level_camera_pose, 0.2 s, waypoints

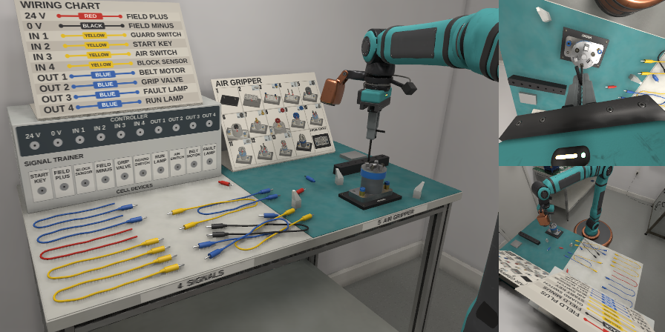R 329 308 1080, 0 100 0, -53 0 -85, 4. Base. Camera 485, 1 35 94, 100 -2 0
R582577520500600500447500415004 B500500500

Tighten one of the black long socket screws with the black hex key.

R582577520500600500407500463000
